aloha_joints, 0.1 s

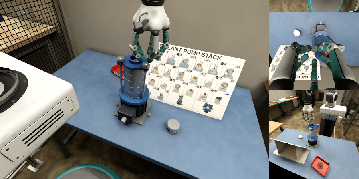R joints 21 8 127 0 45 -64, 437 -141 346, 0 0 -100, 73 68 0, 37, tips 0 -26 146, 25 -8 146, 15 22 147, -15 22 147, -25 -9 146. Torso joints 804. Base. Camera 34 -304 584, 66 33 -68, 48 -88 3
[0.362, 0.139, 2.216, 0.002, 0.782, -1.113, 0.23, 0.000, -0.026, 0.146, 0.025, -0.008, 0.146, 0.015, 0.022, 0.147, -0.015, 0.022, 0.147, -0.025, -0.009, 0.146, 0.804, 0.000, 0.000, 0.000]

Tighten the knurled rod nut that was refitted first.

[0.360, 0.179, 2.228, 0.003, 0.731, -1.111, 0.23, 0.000, -0.026, 0.147, 0.025, -0.008, 0.146, 0.015, 0.021, 0.147, -0.015, 0.022, 0.147, -0.024, -0.009, 0.147, 0.804, 0.000, 0.000, 0.000]
